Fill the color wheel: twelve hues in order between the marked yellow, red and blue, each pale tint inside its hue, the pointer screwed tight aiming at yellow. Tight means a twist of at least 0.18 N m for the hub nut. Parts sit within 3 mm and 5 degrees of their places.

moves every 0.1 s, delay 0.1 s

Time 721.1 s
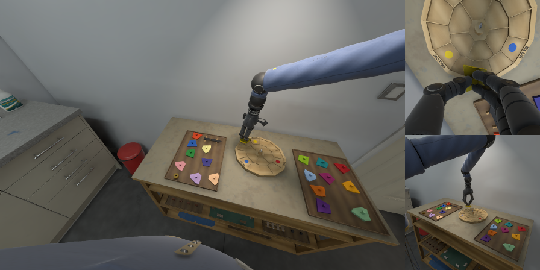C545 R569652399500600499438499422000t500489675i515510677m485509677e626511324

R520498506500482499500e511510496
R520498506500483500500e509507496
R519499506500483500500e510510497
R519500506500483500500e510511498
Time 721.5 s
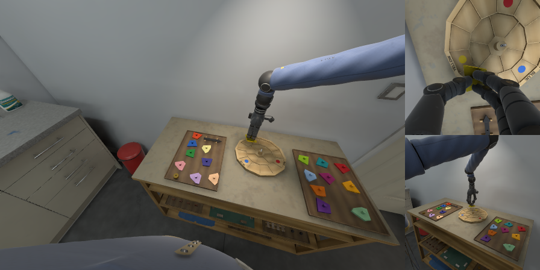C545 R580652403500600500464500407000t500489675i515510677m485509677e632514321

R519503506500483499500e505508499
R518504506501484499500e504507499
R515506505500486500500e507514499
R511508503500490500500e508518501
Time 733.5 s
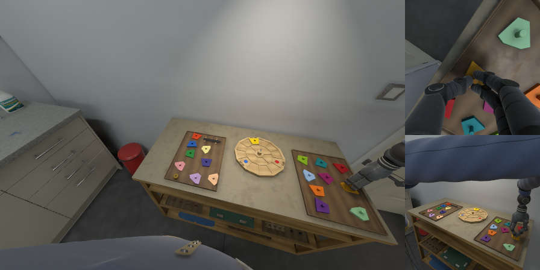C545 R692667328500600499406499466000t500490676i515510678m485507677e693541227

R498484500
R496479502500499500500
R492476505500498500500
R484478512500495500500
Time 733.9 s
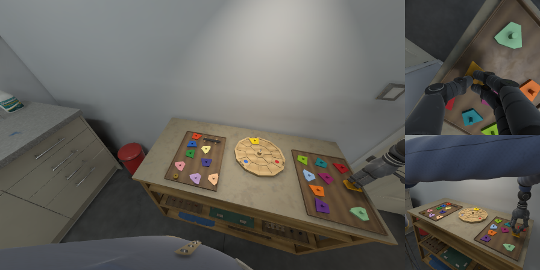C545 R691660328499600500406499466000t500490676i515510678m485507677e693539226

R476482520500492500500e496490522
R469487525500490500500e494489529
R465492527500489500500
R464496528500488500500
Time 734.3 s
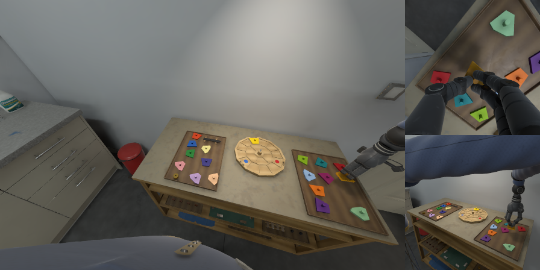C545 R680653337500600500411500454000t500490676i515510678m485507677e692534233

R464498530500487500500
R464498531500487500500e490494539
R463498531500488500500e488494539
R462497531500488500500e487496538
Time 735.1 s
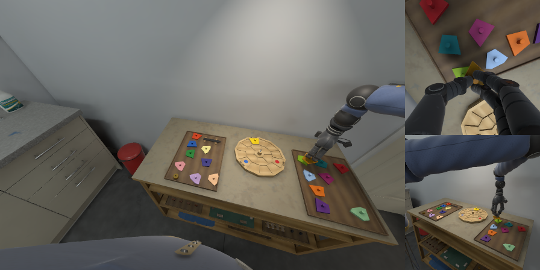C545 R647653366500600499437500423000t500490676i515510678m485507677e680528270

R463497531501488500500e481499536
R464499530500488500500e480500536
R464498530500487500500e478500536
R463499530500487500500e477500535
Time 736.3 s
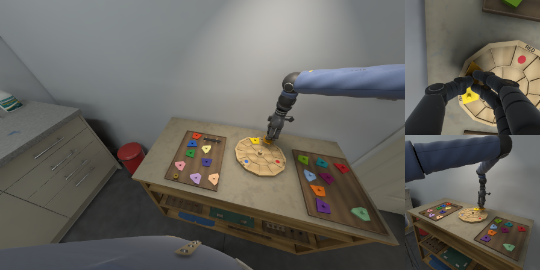C545 R605655402500600499483499401000t500490676i515510678m485507677e650527310

R495510504501499500500
R499509499
R499505498
R498501499
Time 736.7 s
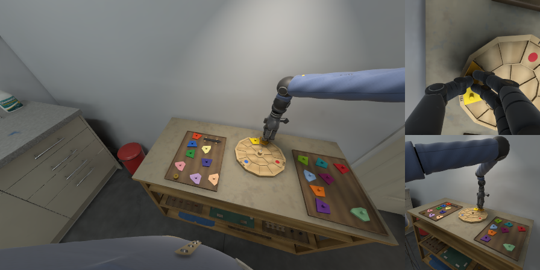C545 R603661404500600500486500401000t500490676i515510677m485507677e647530314

hold
hold
hold
R500498499500499500500
R500499499498499501500
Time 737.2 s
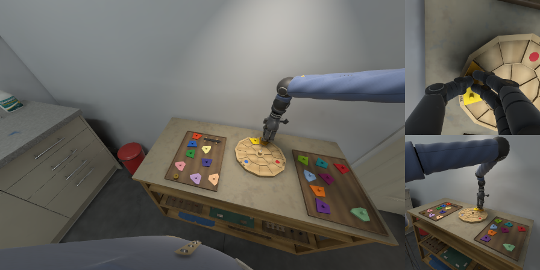C545 R603661404500600500486500401000t500490676i515510677m485507677e647531314

R500500499496499502500
R500502500495499502500
R499502500496499501500
R499501500498499500500
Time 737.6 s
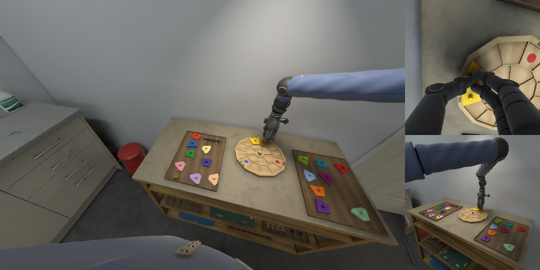C545 R603662404498600495487495401000t500491676i515510677m485507677e646531316

R499501499
R499502499
R499503500
R499503500
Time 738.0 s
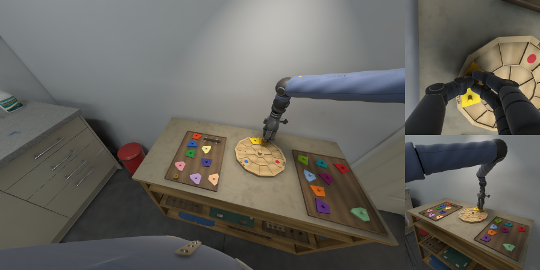C545 R603663404498600493488493401000t500492675i515508677m485506677e644533317

R499503499
R499498499
hold
hold
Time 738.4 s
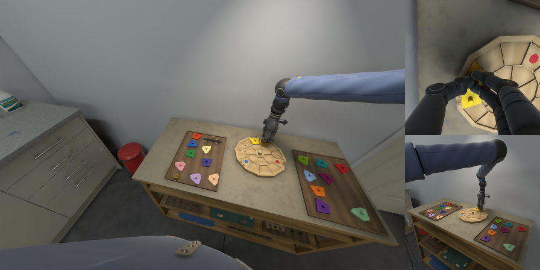C545 R603664404498600493488493401000t500492675i515507676m485505677e644533317

hold
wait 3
Rt500498500i500503500m500504500
Rt500490501i500509501m500511501
Rt500486502i500514502m500515502
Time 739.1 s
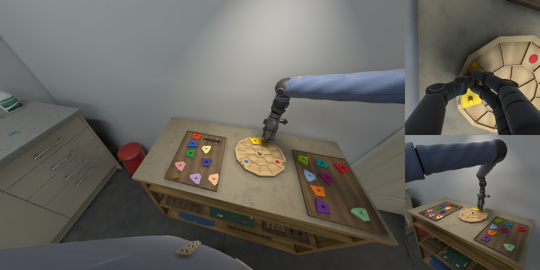C545 R603664404498600493488493401000t500492675i515507676m485505676e644533317

Rt500487501i500514502m500516502
Ri500511501m500513501
Rt500497500i500504500m500505500
Ri500501500m500501500
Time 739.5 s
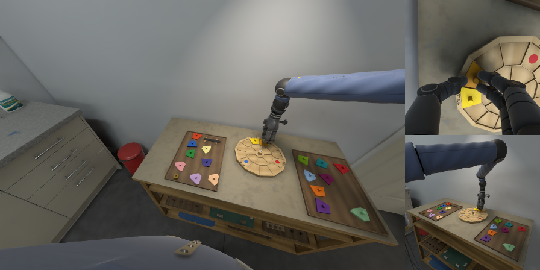C545 R603664404498600493488493401022t500477676i515522678m485521678e644533317

R499498499i500499500
R499496499m500499500
R499493499i500499500
R499489499
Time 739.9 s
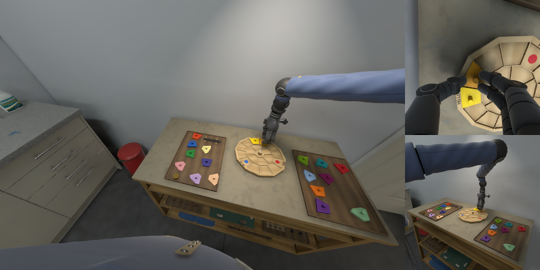C545 R603663404498600493488493401023t500476676i515522678m485522678e644533317

R500486497
R505484488
R511484478500501500500
R516488469501502500500
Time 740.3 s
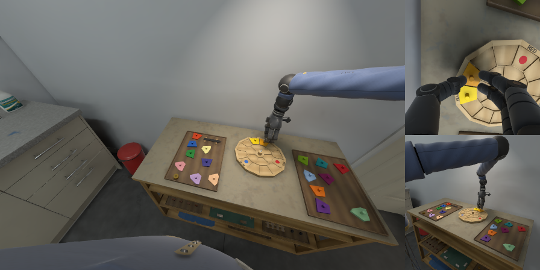C545 R606657399498600494488494401023t500476676i515522678m485522678e650528311

R519493464501502500500
R520497462500502500500
R519499460500502500500e526498469
R519500459500502500500
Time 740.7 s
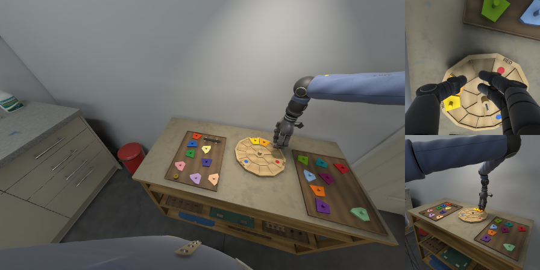C545 R615656383498600496485495401023t500476676i515522678m485522678e662526297

R520498458500502499500
R521499457500502499500
R521499458500502500500
R521499459500502500500e523502461
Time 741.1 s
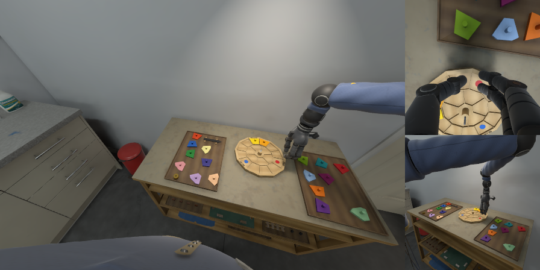C545 R624656365499600497482497402023t500476676i515522678m485522678e674527280

R521498459500502500500e521501460
R521498459500502499500e520502458
R521498458500502499500e519504457
R521497459500502500500e518505455
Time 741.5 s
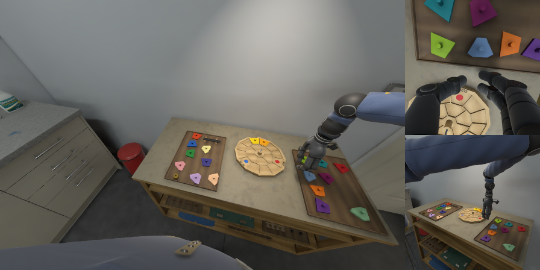C545 R633655349499600498479498402023t500476676i515522678m485522678e681526266

R521499459500502500500e517506455
R520501459500502499500
R520502463500502499500
R516506468500502499500
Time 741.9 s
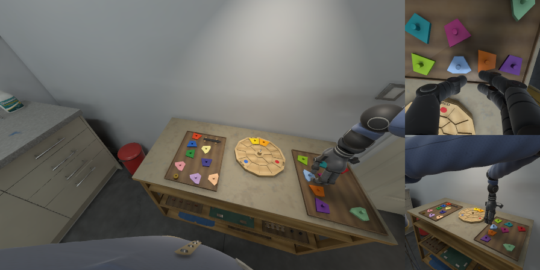C545 R642656332499600499476499403023t500476676i515522678m485522678e688529246

R512509475
R506511485500501500500
R501512495
R499508499
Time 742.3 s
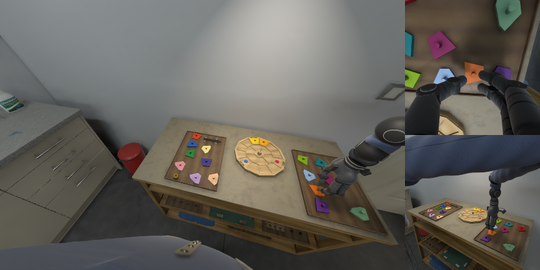C545 R647661323499600500474500403023t500476676i515522678m485522678e692534234

R499504500
hold
hold
hold
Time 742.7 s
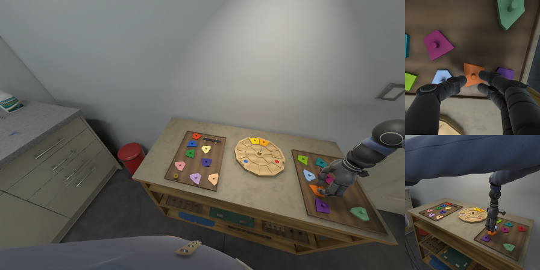C545 R647663323500600500474499403023t500476676i515522678m485522678e692535235

R499500500
R499502500e499499502
R499504501
R498504501
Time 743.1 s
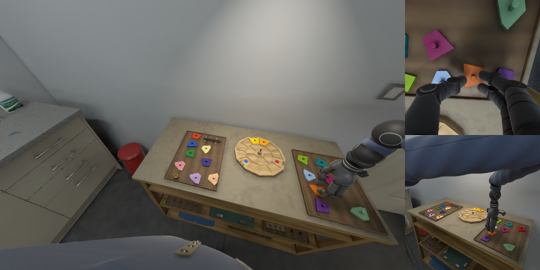C545 R647663323500600500474499403023t500476676i515522678m485522678e691534235

R499504500
R499504499e502511498
R499504499e503514497
R499504499e502513497
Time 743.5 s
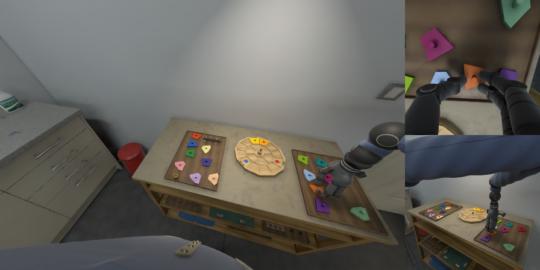C545 R648666323500600499474499403023t500476676i515522678m485522678e692536236

R498503499e501509498
R498501499
R499500499
hold
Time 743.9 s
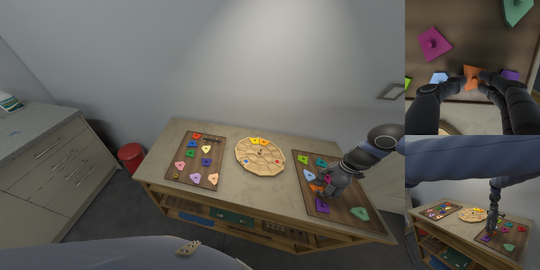C545 R647668323500600500474500403023t500476676i515522678m485522678e692539235

R499498499
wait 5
Rt500502500i500498500m500498500
R498499500t500505500i500496500m500496500
Ri500495500
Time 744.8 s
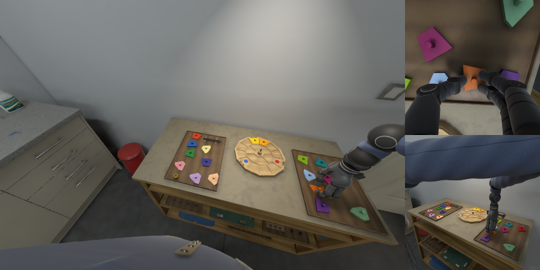C545 R648668323500600500474500403021t500478676i515521678m485521678e692539235

Rt500505500i500496500m500496500
Rt500505500i500496500m500496500
R499499499t500499500i500496500m500496500
Rt500499500i500496500m500496500
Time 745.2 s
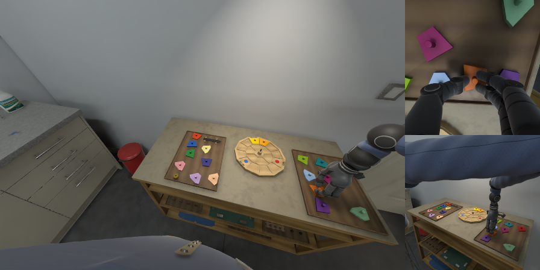C545 R647668323500600500474500403011t500483677i515516678m485516678e692539235

Ri500496500m500496500
Ri500496500m500496500
Ri500496500m500496500
Ri500501500m500496500
Ri500501500m500496500
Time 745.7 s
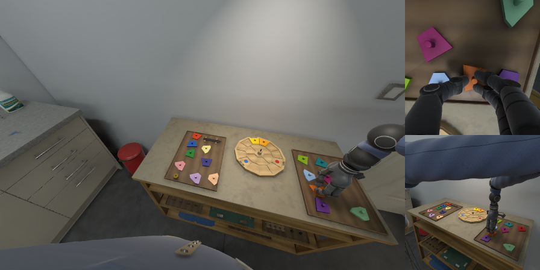C545 R647668323500600500474499403008t500481677i515512678m485511678e692539235

Rt500503499i500499500m500499500
Rt500506498i500495499m500498499
hold
Rt500505498i500497499m500499499
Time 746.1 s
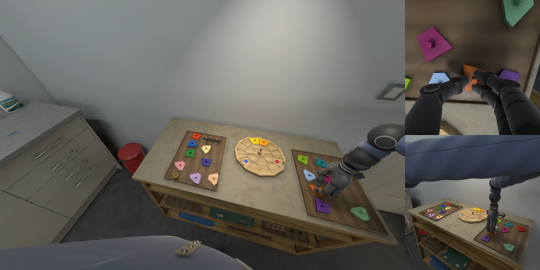C545 R647668323500600500474500403005t500482677i515511678m485509678e692539235

hold
hold
R498497500
R498493500
R498488499
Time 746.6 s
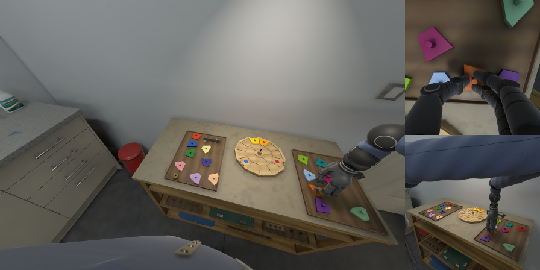C545 R647667323500600500474500403002t500485675i515510677m485509677e692539235

R498484499
R497479502500501499500
R495476507500503499500
R491478516500506500500
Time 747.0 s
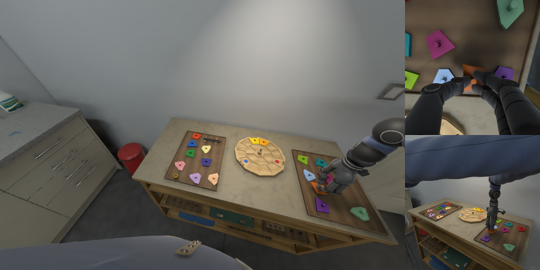C545 R646659325500600500472500404002t500485675i515510677m485509677e692536235

R487482526500509500500
R482488535499512500500e491490538
R479493539499514500500e488491544
R478497541500515500500t500502499i500498499m500498499e486496544
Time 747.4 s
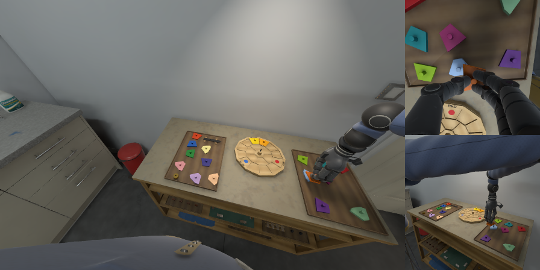C545 R641654337500600499458499409002t500485675i515510677m485509677e689533245

R478498541501516500500t500503499i500497499e486500542
R478497542501516500500e484501543
R479497544501516500500e482501543
R478499544501515500500
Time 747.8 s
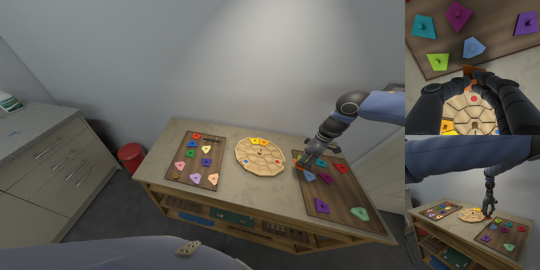C545 R632654355500600499438499422000t500486675i515509677m485508677e682531265

R477497544501515499500
R478498543501516499500
R478500542501516500500
R479501541501515500500
